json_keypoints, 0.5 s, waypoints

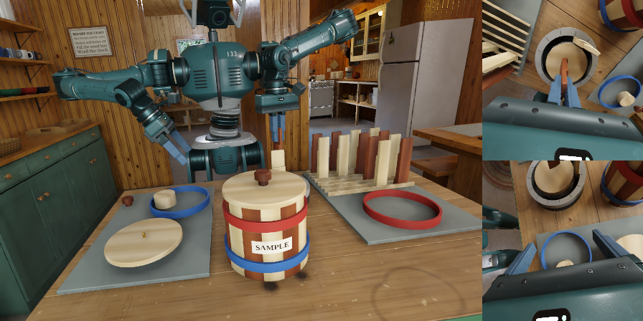R 442 -118 171, -1 55 -84, 100 1 0, 110. L 448 147 193, 0 0 -100, 25 -97 0, 8. Base. Camera 1155 -17 372, -95 7 -32, 10 99 -8
{"right": {"points": [442.1, -183.9, 271.2, 376.5, -118.8, 170.8, 506.5, -118.0, 170.6]}, "left": {"points": [448.2, 147.9, 313.0, 451.9, 133.9, 193.0, 445.0, 161.0, 192.9]}, "base": [0.0, 0.0, 0.000]}

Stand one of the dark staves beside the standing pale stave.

{"right": {"points": [442.0, -183.9, 271.5, 376.4, -118.8, 171.0, 506.4, -118.0, 170.8]}, "left": {"points": [463.3, 86.2, 312.0, 470.9, 79.0, 192.0, 456.9, 93.3, 192.0]}, "base": [0.0, -0.2, 0.000]}
